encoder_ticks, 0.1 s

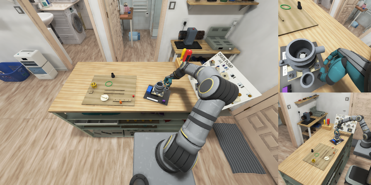R joints 39 40 30 86 5 50 -28, 524 -57 85, -39 21 -90, 90 28 -33, 4, tips 15 27 90, 15 51 92, 6 36 62. Torso joints 591. Base. Head 0 53. Camera 14 158 675, 60 0 -80, 0 -100 0
2489,2506,2390,3022,2103,2618,1734,4,15,27,90,15,51,92,6,36,62,591,0,0,2048,2047,2650

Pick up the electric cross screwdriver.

2490,2508,2390,3020,2104,2621,1734,4,15,28,90,15,51,92,6,37,62,591,0,0,2048,2049,2650
